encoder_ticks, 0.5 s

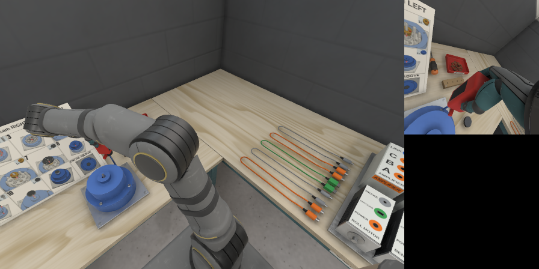R joints -6 20 20 85 -47 71 97, 540 88 231, 10 3 -99, 56 -83 3, 35, tips 7 14 104, 20 60 105, 6 63 105. Torso joints 516. Base. Camera -2 105 670, 53 -47 -71, -67 -75 0
1975,2272,2279,3015,1508,2856,3151,35,7,14,104,20,60,105,6,63,105,516,0,0,2048

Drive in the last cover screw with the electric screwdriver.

1974,2278,2278,3023,1505,2850,3159,20,15,50,92,18,43,100,5,44,98,515,0,0,2048
